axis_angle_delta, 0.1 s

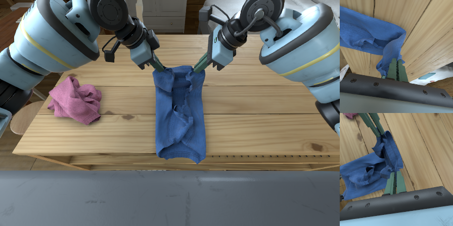R 554 -95 978, 21 43 -88, 97 -17 15, 5. L 554 36 981, 21 -43 -88, 97 18 14, 3. Base. Head 0 58. Camera 193 0 1266, 53 0 -85, 0 -100 0

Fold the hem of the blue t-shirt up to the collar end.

right position: -3.7 0.1 0.2; rotation: -0.19 -0.13 0.97 7.7; gripper: 0.0
left position: -3.7 -0.1 0.4; rotation: 0.19 -0.13 -0.97 7.7; gripper: 0.0
base: 0.0 0.0 0.0
